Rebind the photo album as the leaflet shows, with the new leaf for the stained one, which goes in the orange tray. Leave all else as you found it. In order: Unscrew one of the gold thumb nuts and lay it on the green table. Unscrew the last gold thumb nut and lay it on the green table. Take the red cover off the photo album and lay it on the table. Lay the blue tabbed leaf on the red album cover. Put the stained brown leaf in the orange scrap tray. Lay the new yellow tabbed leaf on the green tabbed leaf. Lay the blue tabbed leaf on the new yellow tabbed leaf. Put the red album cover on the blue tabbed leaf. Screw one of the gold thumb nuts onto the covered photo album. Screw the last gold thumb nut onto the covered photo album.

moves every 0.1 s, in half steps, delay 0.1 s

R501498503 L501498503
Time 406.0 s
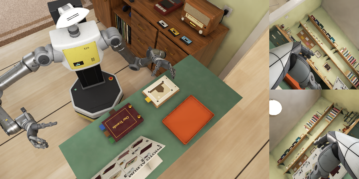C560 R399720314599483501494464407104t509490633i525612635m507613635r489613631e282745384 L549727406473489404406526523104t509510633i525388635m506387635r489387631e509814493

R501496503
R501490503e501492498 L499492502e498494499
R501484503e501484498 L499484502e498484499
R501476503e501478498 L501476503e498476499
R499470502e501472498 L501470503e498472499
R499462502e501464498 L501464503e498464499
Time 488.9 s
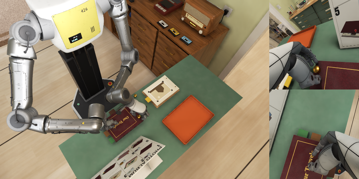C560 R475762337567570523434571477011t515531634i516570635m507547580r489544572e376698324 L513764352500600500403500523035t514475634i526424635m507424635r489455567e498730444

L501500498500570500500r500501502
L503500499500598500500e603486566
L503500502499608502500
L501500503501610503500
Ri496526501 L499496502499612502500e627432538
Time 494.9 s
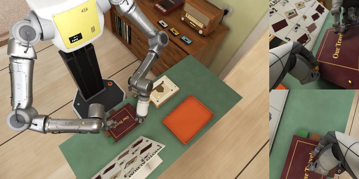C560 R475762336567571523433571477011t515531634i516569635m507547580r489544572e376698324 L513764351498600501499499600014t516466634i526436636m507436635r489454560e544709459

L498500499499390494500t500487496
L500500500501390496500t500487496e375558453
L499500502501390496500t500486496e394532432
L499500502503390495500t500486496
L497500501503416495500t500486496
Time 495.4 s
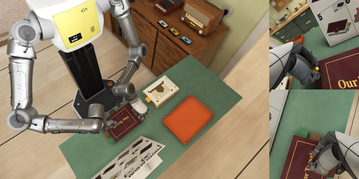C560 R475762336567570523434571477011t515531634i516569635m507547580r489544572e376698324 L513764351498600499413499549014t516467634i526436635m507437635r489454560e512728452

L497500501502460497500t500486496m500504498
Lt500486496
Lt500486496
Ri497526501 Lt499486496m499505498
L499498502501500498500t500493498i499504499m500503499
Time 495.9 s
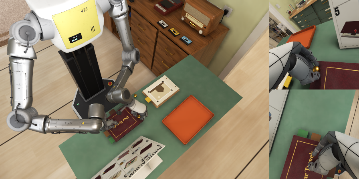C560 R475762336567571523433571477011t515531634i516569635m507547580r489544572e376698324 L513764351499600500403499523014t516466634i526436635m507436635r489454560e500729444

Lt500501500i500501500m501500500
Li500499500m501500500
Lt500501500m500499500
hold
Ri496526502 Lt500501500i500499500m500499500
Lt499505500i500495499m500495499r500500501
Lt499508500i500489499m500488499r500502505
Lt499507500m499488499r500501506
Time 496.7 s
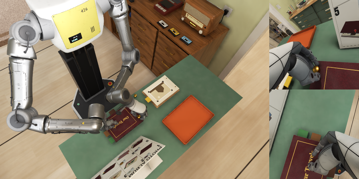C560 R475762336567571523434571477011t515531634i516569636m507547580r489544572e376698324 L513764351500600500403500523021t515469634i526433635m507433635r489454560e500729443

Lt499503500m499494500r500501506
Li500499501r500501506
Lm500501501
Ri497526501 L502500501500524500500r500501503e532498517
L502500501500568500500
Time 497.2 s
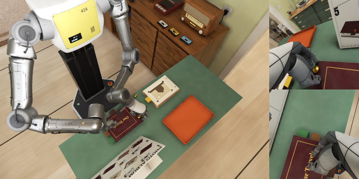C560 R475762336567570523434571477011t515531634i516569636m507547580r489544572e376698324 L513764351500600500403500523037t514476634i526423636m506422635r489456570e500729443

L503500502500600500500e603482569
L502500504499610502500
L501498503498610503500e622448555
L502498501498610503500
L502498501499610504500
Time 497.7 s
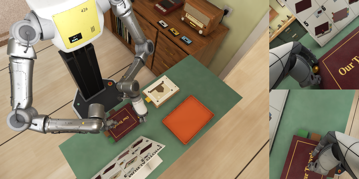C560 R475762336567571523434571477011t515531634i516569636m507547580r489544572e376698324 L513765351501600501454500589036t514476634i526423636m507423636r489457571e526722458

Ri496527501 L501498503499610504500
L501498503499606504500
L502498501501600503500
L503498502502594504500
L506498502502590504500
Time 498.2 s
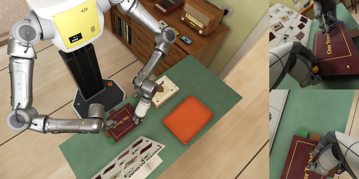C560 R475762336567571523433571477011t515531634i516569636m507547580r489544572e376698324 L513765351502600500551499586036t514476634i526423636m507423636r489457571e554693452

L504498501501586503500i500500499
L499498502502594501500
Ri497527500 L497498501503604502500
L496496499503610502500
L496496499503612502500i500500501
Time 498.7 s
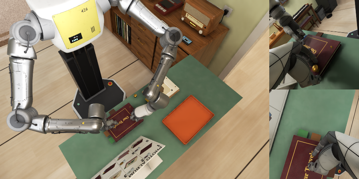C560 R475762336567571523433571476011t515531634i516570635m507547580r489544572e376698324 L514765351501600499599499515036t514476634i526423635m507423635r489457571e554678430

L496496499503610499500
Ri497526502 L496496499504610498500e415488405
L497498501502610497500
L497498501502610497500e427488433
L499498502502610497500
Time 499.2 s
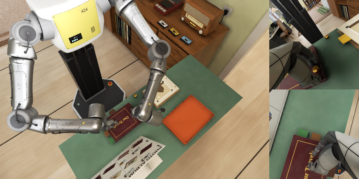C560 R475762337567571523433571477011t515531634i516570635m507547580r489544572e376698324 L513765351499600499562500422036t514476634i526423636m507423635r489457571e535677407

Ri496526501 L500496500501608498500
L499498502501578498500e478490480
Ri496525502
L501498503501506498500
Li500502500m500501500
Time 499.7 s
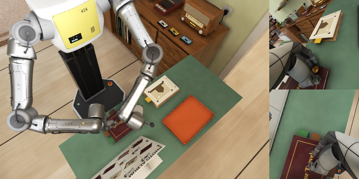C560 R475762336567570523434571477011t515531634i516570635m507547580r489544572e376698324 L513764351499600500491500400036t514476634i526423636m507423635r489457571e527674399

L500500500t501496500i500505500m500505500
Ri497526501 Li500506500
Lt501496501i500506500m500505500
Lt501497501i500506500m500505500
Lt501496500i500506500m500505500
